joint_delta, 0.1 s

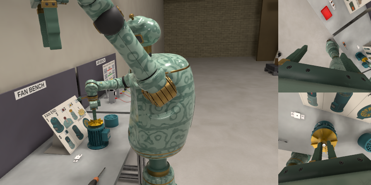R joints 17 65 -23 124 -156 120 173, 336 -353 197, 1 0 -100, 11 -99 0, 17. L joints 150 6 97 46 -38 164 63, 338 509 718, 0 0 -100, 33 -94 0, 110. Torso joints 452. Base. Camera 226 1000 732, -14 -95 -28, -99 16 -5

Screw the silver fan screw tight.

R506508490499514482445500 B500500500
